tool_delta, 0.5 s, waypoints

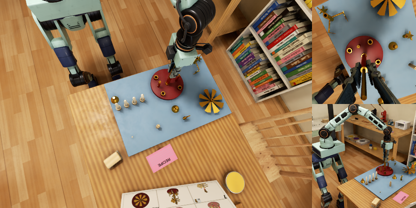R 129 553 305, 0 100 0, 26 0 -97, 17. Base. Camera 701, 10 96 28, 99 -10 0

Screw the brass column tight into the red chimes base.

R499502498499500542483 B500500500
